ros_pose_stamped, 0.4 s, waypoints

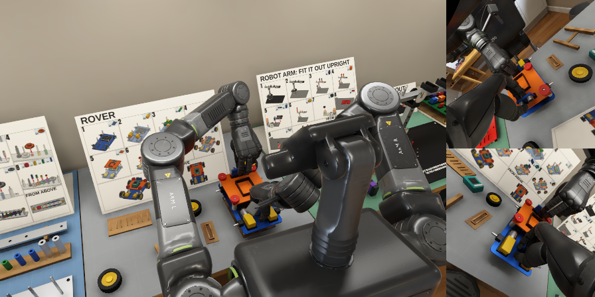R 329 -11 65, 1 1 -100, 99 15 1, 0, tips 15 36 124, 16 58 125, 6 44 74, -9 40 67, -21 39 60. L 478 -9 110, 4 -3 -100, 100 4 4, 10, tips 16 -34 124, 24 -59 125, 7 -58 125, -10 -43 56, -22 -42 51. Base. Camera -156 249 758, 73 -23 -64, -30 -95 0
right_pose: {position: {x: 0.3290, y: -0.0106, z: 0.0647}, orientation: {x: -0.651, y: -0.759, z: -0.004, w: 0.000}}
right_gripper: {position: 0.0000}
right_thumb: {thumb_x: 0.0151, thumb_y: 0.0360, thumb_z: 0.1245}
right_index: {index_x: 0.0158, index_y: 0.0576, index_z: 0.1254}
right_middle: {middle_x: 0.0061, middle_y: 0.0437, middle_z: 0.0743}
right_ring: {ring_x: -0.0094, ring_y: 0.0402, ring_z: 0.0665}
right_little: {little_x: -0.0213, little_y: 0.0395, little_z: 0.0597}
left_pose: {position: {x: 0.4777, y: -0.0087, z: 0.1099}, orientation: {x: 0.692, y: 0.722, z: 0.005, w: 0.025}}
left_gripper: {position: 0.0100}
left_thumb: {thumb_x: 0.0160, thumb_y: -0.0335, thumb_z: 0.1241}
left_index: {index_x: 0.0240, index_y: -0.0588, index_z: 0.1250}
left_middle: {middle_x: 0.0072, middle_y: -0.0582, middle_z: 0.1247}
left_ring: {ring_x: -0.0098, ring_y: -0.0428, ring_z: 0.0559}
left_little: {little_x: -0.0219, little_y: -0.0419, little_z: 0.0506}
base: {forward: 0.0000, left: 0.0000, turn_left: 0.000}

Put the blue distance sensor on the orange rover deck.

right_pose: {position: {x: 0.3286, y: -0.0119, z: 0.0588}, orientation: {x: -0.651, y: -0.759, z: 0.000, w: 0.001}}
right_gripper: {position: 0.0011}
right_thumb: {thumb_x: 0.0151, thumb_y: 0.0361, thumb_z: 0.1246}
right_index: {index_x: 0.0147, index_y: 0.0594, index_z: 0.1266}
right_middle: {middle_x: 0.0058, middle_y: 0.0436, middle_z: 0.0742}
right_ring: {ring_x: -0.0095, ring_y: 0.0402, ring_z: 0.0665}
right_little: {little_x: -0.0211, little_y: 0.0394, little_z: 0.0597}
left_pose: {position: {x: 0.4776, y: -0.0090, z: 0.1087}, orientation: {x: 0.692, y: 0.722, z: 0.004, w: 0.024}}
left_gripper: {position: 0.0085}
left_thumb: {thumb_x: 0.0160, thumb_y: -0.0332, thumb_z: 0.1242}
left_index: {index_x: 0.0240, index_y: -0.0595, index_z: 0.1249}
left_middle: {middle_x: 0.0071, middle_y: -0.0585, middle_z: 0.1250}
left_ring: {ring_x: -0.0099, ring_y: -0.0422, ring_z: 0.0562}
left_little: {little_x: -0.0214, little_y: -0.0415, little_z: 0.0509}
